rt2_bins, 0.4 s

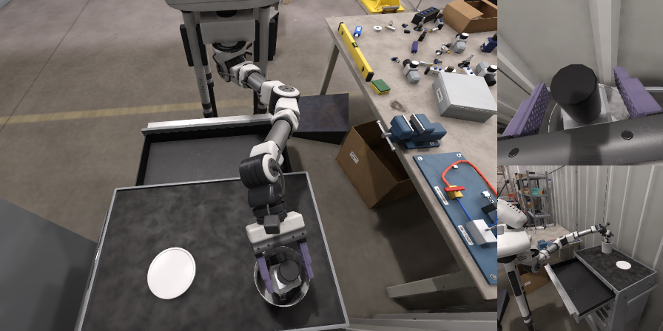R 1069 80 307, 84 18 -51, 21 -98 0, 75. Camera 1127 2 819, -55 4 -83, 9 100 -2

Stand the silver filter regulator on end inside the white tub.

0 97 122 144 125 145 128 82
